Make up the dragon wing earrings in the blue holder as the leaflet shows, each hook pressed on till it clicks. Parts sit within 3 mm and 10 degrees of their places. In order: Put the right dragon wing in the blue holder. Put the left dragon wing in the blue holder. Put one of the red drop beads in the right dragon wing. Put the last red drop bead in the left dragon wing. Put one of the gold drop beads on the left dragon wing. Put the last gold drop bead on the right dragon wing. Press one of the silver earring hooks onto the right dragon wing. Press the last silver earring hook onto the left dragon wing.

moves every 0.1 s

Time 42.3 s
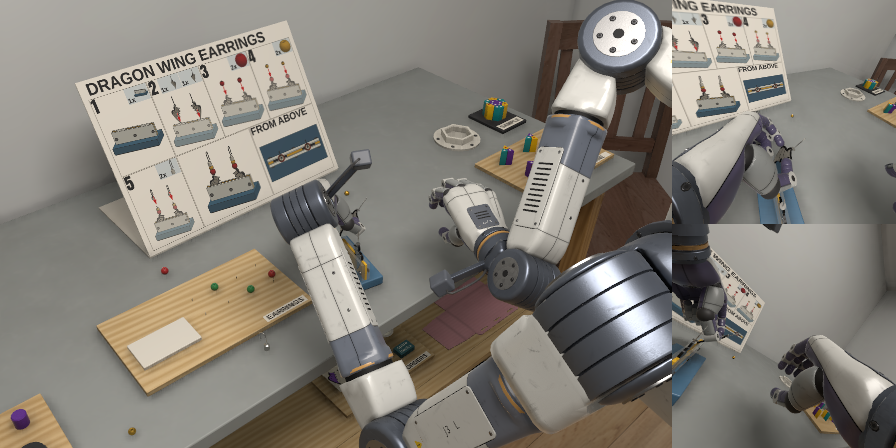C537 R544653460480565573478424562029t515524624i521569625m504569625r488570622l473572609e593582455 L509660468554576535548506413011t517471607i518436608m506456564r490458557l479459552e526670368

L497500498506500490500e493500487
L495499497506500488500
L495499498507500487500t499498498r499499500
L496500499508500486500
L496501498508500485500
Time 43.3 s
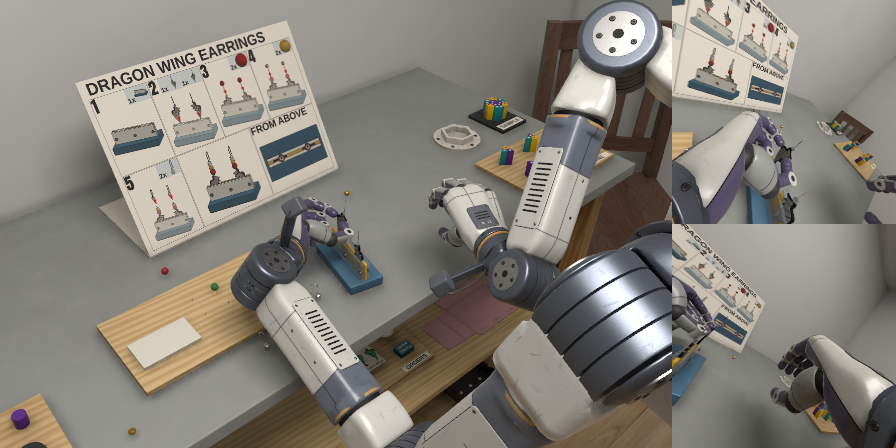C537 R544653460480565573478424562029t515524624i521569625m504569625r488570622l473572609e593582455 L505659466581530550551505414011t517471606i518436608m506456564r490458558l479459552e528672361

L498504499505500490500e499501494
L498505499504500493500
L499505499
L500505500501500499500
L501505500
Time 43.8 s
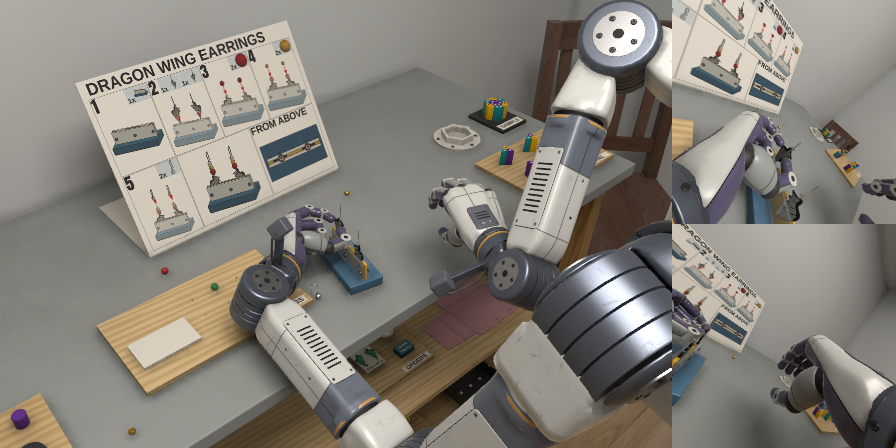C537 R544653460480565573478424562029t515524624i521569625m504569625r488570622l473572609e593582455 L505661466584518551551505414011t517471606i518436608m506456564r490458558l479459552e529673359

L501505501
L500505501
L500504501
hold
L500501500
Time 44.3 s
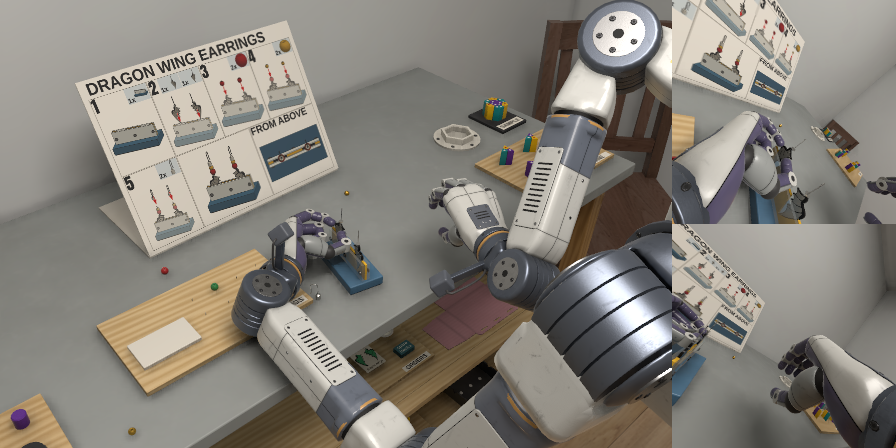C537 R544653460480565573478424562029t515524624i521569625m504569625r488570622l473572609e593582455 L505663466584518551551505414011t517471606i518436608m506456564r490458558l479459552e529673359

hold
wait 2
Lt499499499i500502499
Lt499500500i500501500
Lt500502500i500498500
Lt500503500i500497500
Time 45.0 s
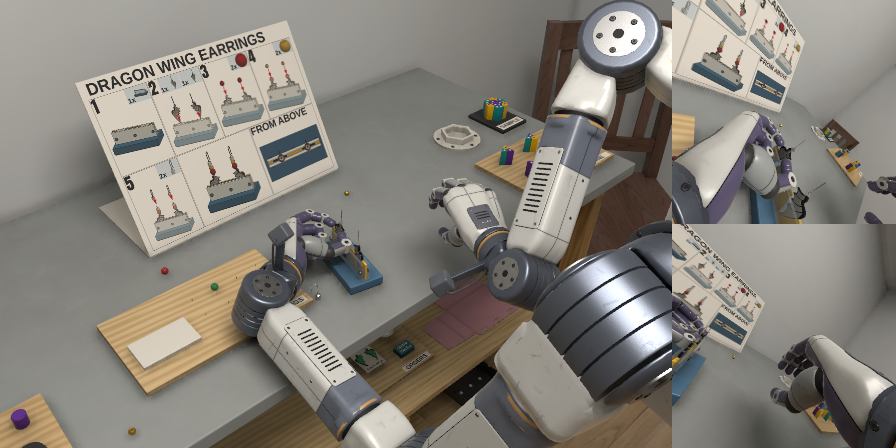C537 R544653460480565573478424562029t515524624i521569625m504569625r488570622l473572609e593582455 L505663466584518551551505414012t517472606i518435608m506456564r490458558l479459552e529673359

hold
hold
L498498499
L494496496
L490491494499501502500t500499500m500501503r500500502l500501502
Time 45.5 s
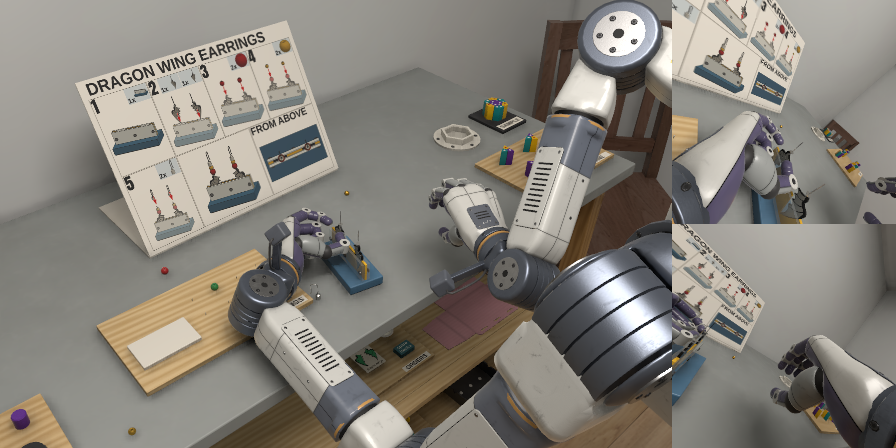C537 R544653460480565573478424562029t515524624i521569625m504569625r488570622l473572609e593582455 L504663465584518551551505414015t517474606i517433608m506456564r490458558l479459552e529673359

L486484493497502505500m500500506r500502503l500501504
L480483493495503509500m500500506r500502504l500501503
L472489495493505514500m500500506r500500502
L463497497492507519500m500500504r500500502l500500502
L455504498491508523500m500500503r500500502
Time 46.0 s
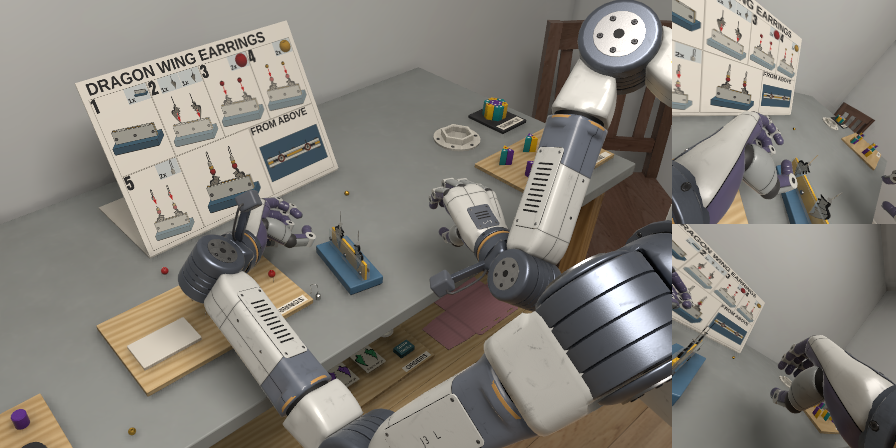C537 R544653460479565573478424562029t515524624i521569625m504569625r488570622l473572609e593582455 L491658462581540542544506410014t517473606i517433608m506456572r490459562l478460556e513665360

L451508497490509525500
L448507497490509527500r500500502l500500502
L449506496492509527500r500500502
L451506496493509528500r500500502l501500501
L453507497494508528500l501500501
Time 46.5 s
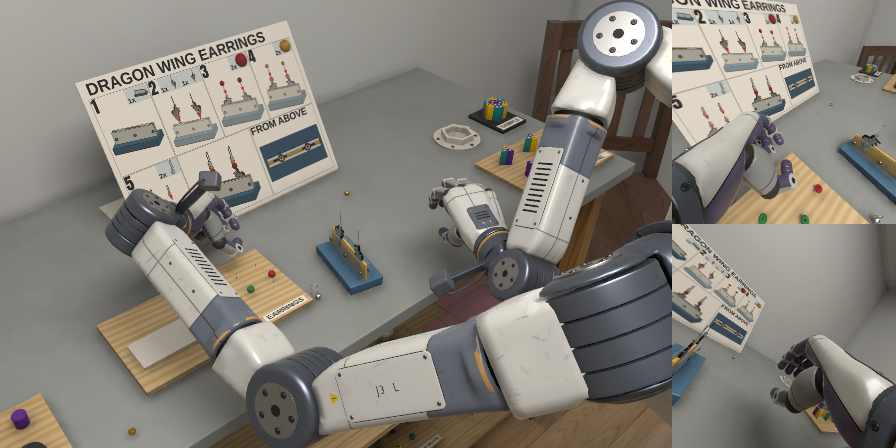C537 R544653460480565573478424562029t515524624i521569625m504569625r488570622l473572609e593582455 L461663459554582519523507403014t517473606i517433608m506456574r490459565l478460559e494646367

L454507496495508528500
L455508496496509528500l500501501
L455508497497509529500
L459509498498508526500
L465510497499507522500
